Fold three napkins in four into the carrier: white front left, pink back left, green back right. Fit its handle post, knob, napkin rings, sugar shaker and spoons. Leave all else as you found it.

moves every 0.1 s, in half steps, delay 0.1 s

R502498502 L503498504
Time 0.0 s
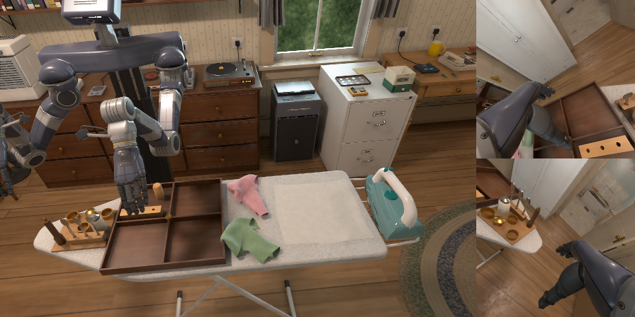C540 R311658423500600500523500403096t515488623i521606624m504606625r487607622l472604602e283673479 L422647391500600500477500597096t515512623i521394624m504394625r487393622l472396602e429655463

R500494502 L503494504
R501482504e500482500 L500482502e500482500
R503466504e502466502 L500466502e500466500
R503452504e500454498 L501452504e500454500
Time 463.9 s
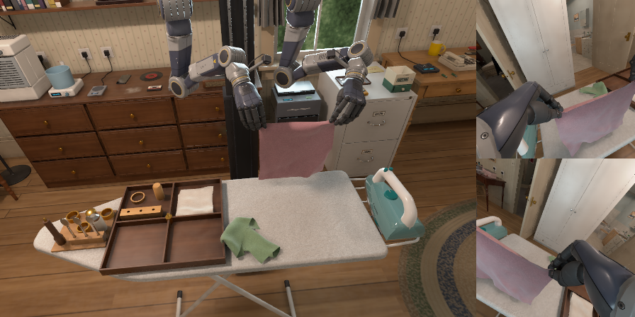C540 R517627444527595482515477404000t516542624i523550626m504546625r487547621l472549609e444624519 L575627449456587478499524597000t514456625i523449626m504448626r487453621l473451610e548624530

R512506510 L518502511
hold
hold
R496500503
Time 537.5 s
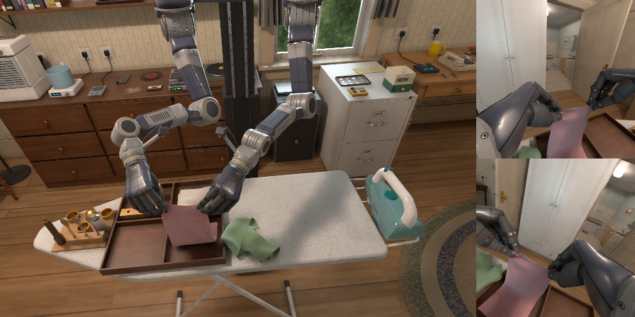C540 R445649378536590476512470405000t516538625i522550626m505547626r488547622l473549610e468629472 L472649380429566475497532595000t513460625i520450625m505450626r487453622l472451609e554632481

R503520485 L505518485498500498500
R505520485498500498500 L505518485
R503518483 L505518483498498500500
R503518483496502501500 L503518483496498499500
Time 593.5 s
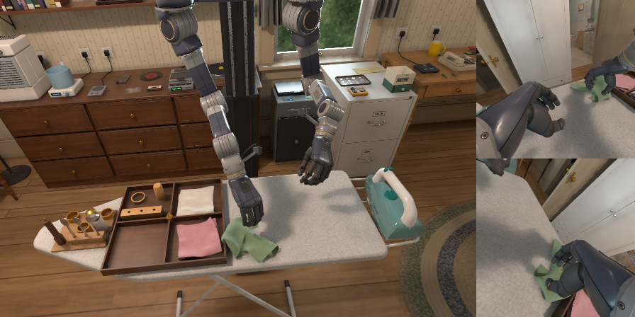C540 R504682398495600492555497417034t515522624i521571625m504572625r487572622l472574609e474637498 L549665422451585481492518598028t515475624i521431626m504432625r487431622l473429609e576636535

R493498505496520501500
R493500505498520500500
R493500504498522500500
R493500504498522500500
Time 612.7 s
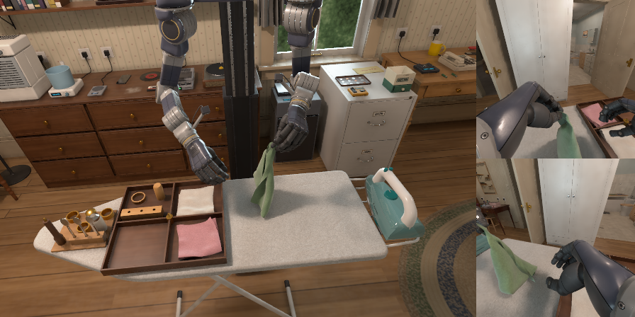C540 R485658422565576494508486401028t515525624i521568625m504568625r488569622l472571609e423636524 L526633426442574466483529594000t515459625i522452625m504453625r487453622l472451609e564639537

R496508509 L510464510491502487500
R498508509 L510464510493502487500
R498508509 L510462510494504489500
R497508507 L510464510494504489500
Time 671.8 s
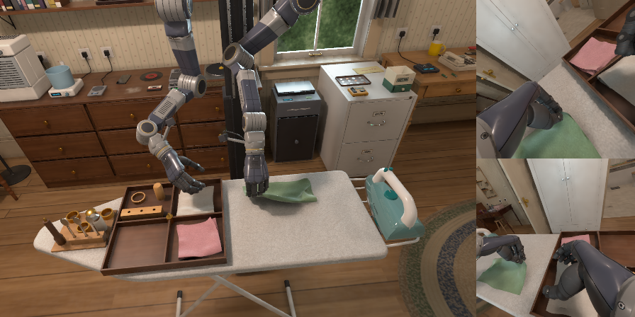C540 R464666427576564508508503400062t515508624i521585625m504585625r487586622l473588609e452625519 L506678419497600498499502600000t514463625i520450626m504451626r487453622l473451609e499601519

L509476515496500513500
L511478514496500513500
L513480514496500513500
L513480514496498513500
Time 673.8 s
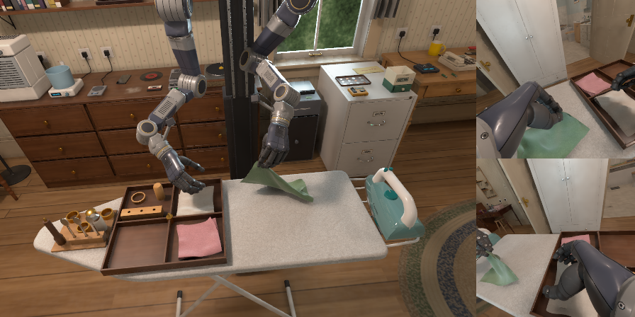C540 R464666427576564508508503400062t515508624i521585625m504585625r487586622l473588609e452625519 L515655430458590486494513599000t514463625i520450626m504451626r487453622l473451609e514611536

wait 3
L503500504e524514506
Le550526515
L502498502500500500500e562528514
L502498502e563526510
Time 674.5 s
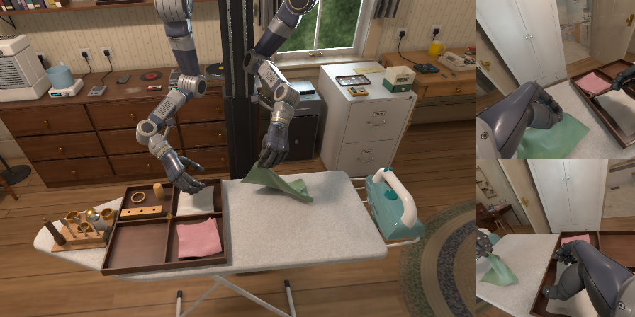C540 R464666427576564508508503400062t515508624i521585625m504585625r487586622l473588609e452625519 L515655430458590486494513599000t514463625i520450626m504451626r487453622l473451609e519614538

Le560524506
Le558520505
R500498502 Le555516501
Le551514498
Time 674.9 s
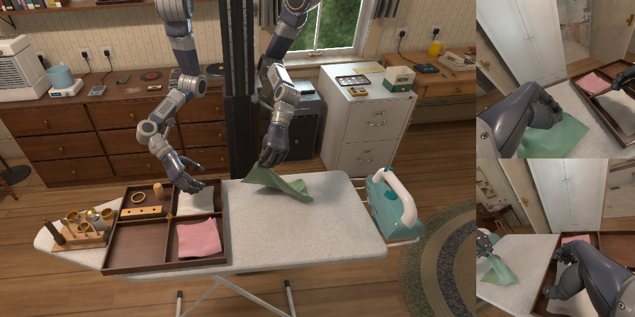C540 R464666427576564508508503400062t515508624i521585625m504585625r487586622l473588609e452625519 L515655430458590486494512599000t514463625i520450626m504451626r487453622l473451609e532619540

Le544512497
Le540508496
Le536506497
hold
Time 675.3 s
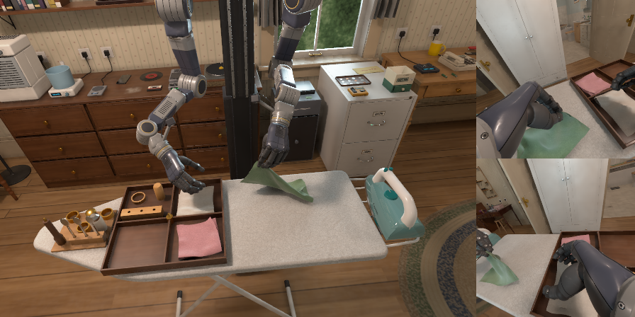C540 R464666427576564508508503400062t515508624i521585625m504585625r487586622l473588609e452625519 L515655430458590486494512599000t514463625i520450626m504451626r487453622l473451609e542621540

hold
hold
hold
L500498502
R503500504502500500500t500508500i500493500m500492500r500493500l500495500
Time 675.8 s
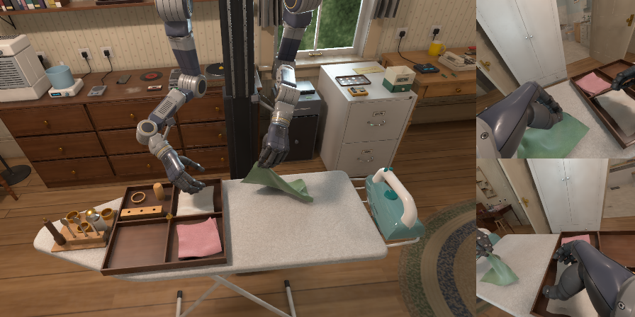C540 R464666427576564508508503400062t515508624i521585625m504585625r487586622l473588609e452625519 L515655430458590486494512599000t514463625i520450626m504451626r487453622l473451609e545622540

R509500504t500512500i500488500m500488500r500488500l500490500
R515502505504498497500t500512500i500488500m500488500l500491499
R522506506505496495500t500502500i500499500m500499500l499493499
R525508505507496493500t500507499i500497499m500498499r500496499l499495500
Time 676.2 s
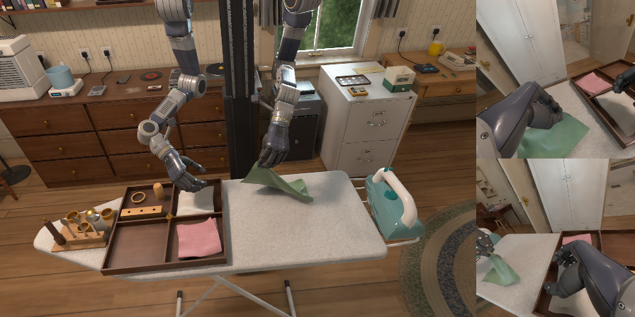C540 R466666427577563510508505400041t515518625i521575626m504575626r487576622l473579610e452625519 L515655430458590486494512599000t514463625i520450626m504451626r487453622l473451609e545622540

R527506505507496493500t500503500i500498500m500498500
R526506507507498495500t500505499i500495499m500496499r500498500l500498500
R526506507507498495500t500500501i500499500m500498500
R528508507507496493500t500504500i500499500
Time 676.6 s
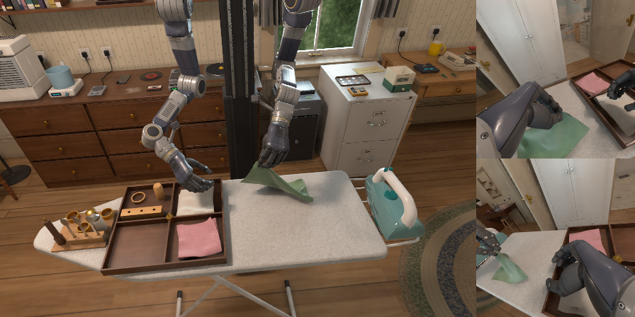C540 R472668428580559515511510401034t515523624i521572625m504572625r487572621l472574609e452625518 L515655430458590486494512599000t514463625i520450626m504451626r487453622l473451609e545622540

R527508505507496493500t500499500
R525508505507496495500
R526508507507498495500
R526508507507498495500
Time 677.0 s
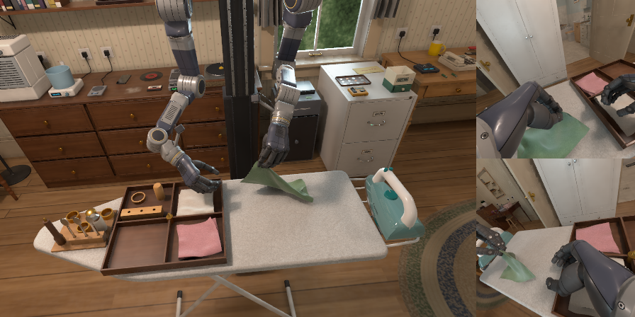C540 R477670430582554521515515402033t515523624i521571625m504572625r487572622l472574609e451625517 L515655430458590486494512599000t514463625i520450626m504451626r487453622l473451609e545622540

R526508507507496495500
R526508507507496493500
R526510507507498493500
R526510507507498495500
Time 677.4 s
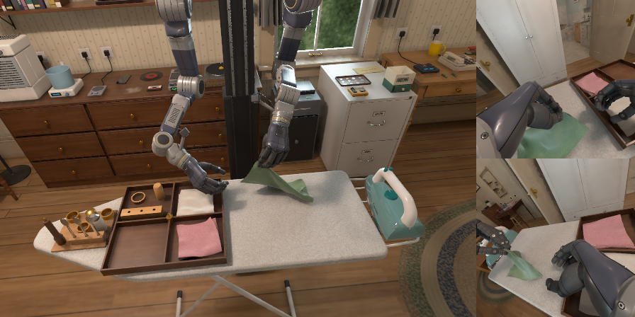C540 R483672431584548525518520404034t515522624i521571625m504572625r487572622l472574609e451625516 L515655430458590486494512599000t514463625i520450626m504451626r487453622l473451609e545622540

R526508507
R526508507
R524508507
R524508507
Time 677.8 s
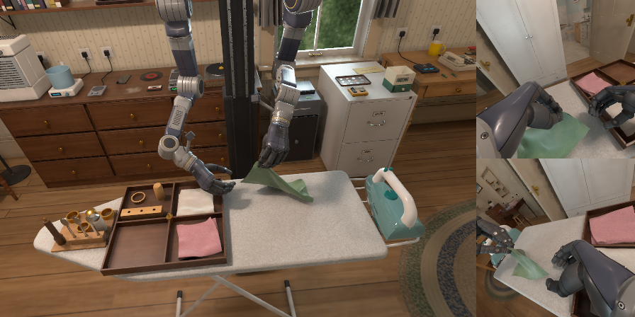C540 R489674432585545528519522404034t515522624i521571625m504572625r487572622l472574609e451625517 L515655430458590486494512599000t514463625i520450626m504451626r487453622l473451609e545622540

R526510507
R526510507
R525508505
R526508507
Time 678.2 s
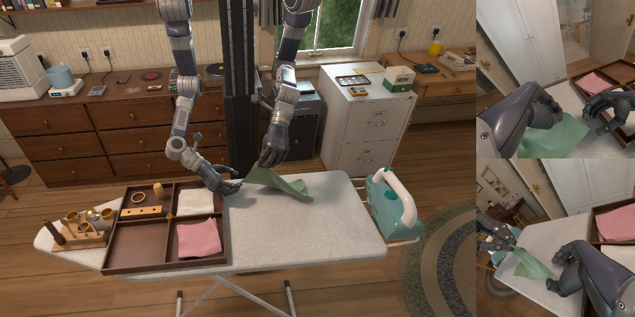C540 R494676433585545528519522404034t515522624i521571625m504572625r487572622l472574609e450625518 L515655430458590486494512599000t514463625i520450626m504451626r487453622l473451609e545622540

R526510507
R522510506
R517506505
R513502506
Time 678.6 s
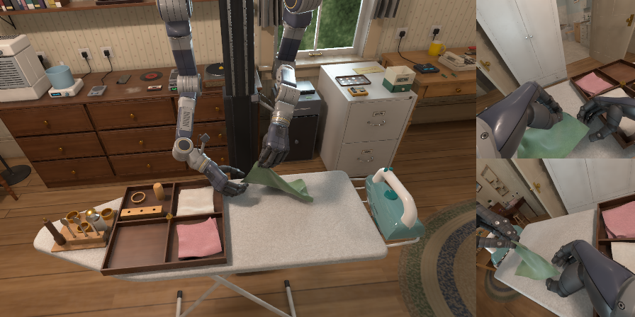C540 R500678434585545528519522404034t515522624i521571625m504572625r487572622l472574609e449625518 L515655430458590486494512599000t514463625i520450626m504451626r487453622l473451609e545622540

hold
hold
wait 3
R498500500
hold
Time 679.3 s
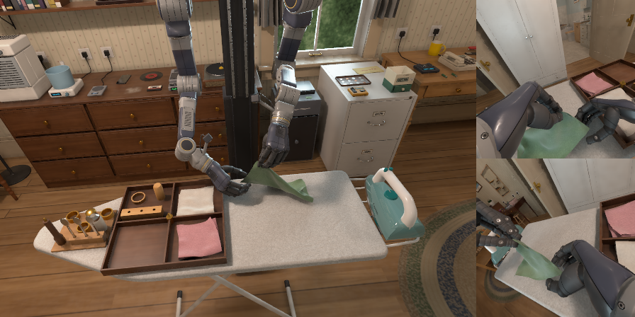C540 R501679435585545528519522404034t515522624i521571625m504572625r487572622l472574609e449625519 L515655430458590486494512599000t514463625i520450626m504451626r487453622l473451609e545622540

hold
hold
Rt500504500i500496500m500496500r500494500l500495500
hold
Rt500504500i500496500m500496500r500494500l500495500
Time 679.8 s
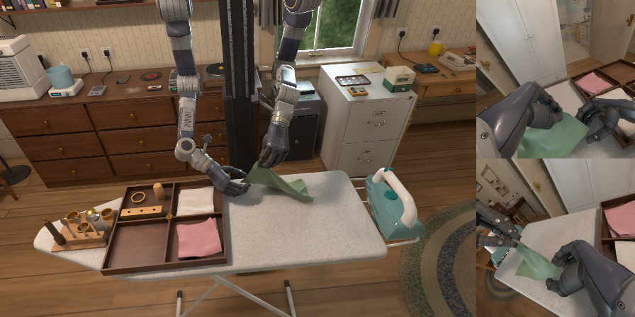C540 R501679435585545528519522404031t515524624i521569625m504570625r487569622l472572609e449625518 L515655430458590486494512599000t514463625i520450626m504451626r487453622l473451609e545622540

Rt500504500i500496500m500496500r500494500l500495500
Ri500496500m500496500r500494500l500495500
Rt500503500i500496500m500496500r500494500l500495500
Rt500504500i500496500m500495500r500494500l500495500
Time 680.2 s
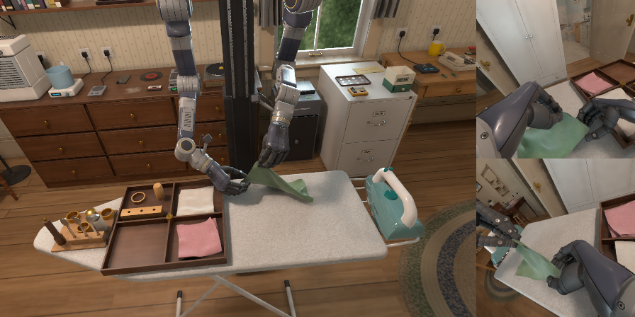C540 R501679435585545528519522404021t515528624i521564625m504565625r487562622l472565609e449625518 L515655430458590486494512599000t514463625i520450626m504451626r487453622l473451609e545622540

Ri500496500m500496500r500494500l500495500
Rt500504500i500496500m500495500r500494500l500495500
Rt500504500i500496500m500495500r500494500l501495500
Rt500504500i500496500m500495500l501495500
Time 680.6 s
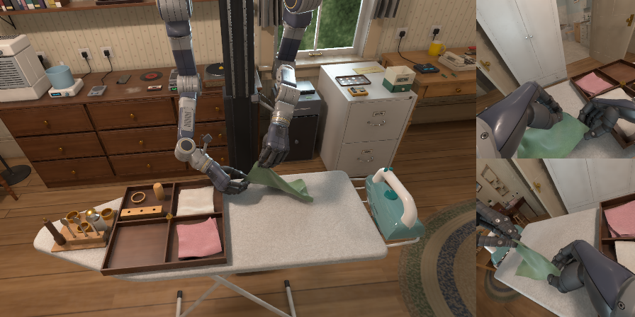C540 R501679435585545528519522404012t515532624i521559625m504559625r487555622l472559609e449625518 L515655430458590486494512599000t514463625i520450626m504451626r487453622l473451609e545622540

Rt500504500i500495500m500495500l500495500
Rt500504500i500495500m500495500l500496500
Rt500504500i500495500m500495500r500495499l500495500
Rt500504500i500495500m500495500l500495500
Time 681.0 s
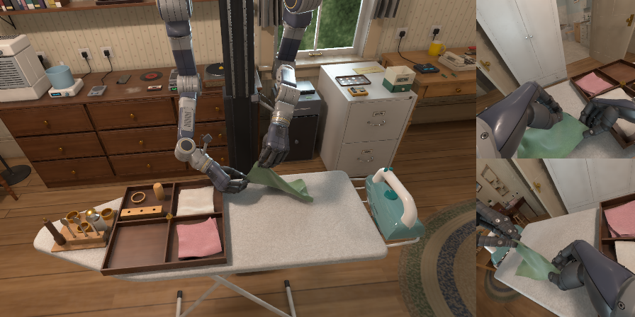C540 R501679435585545528519522404001t515537624i521554625m504553625r487551622l472554609e449625518 L515655430458590486494512599000t514463625i520450626m504451626r487453622l473451609e545622540

Rt500505500i500495499m500495500
Ri500494499m500495500r500499500
Rt500507499
Rt500507498m500498499
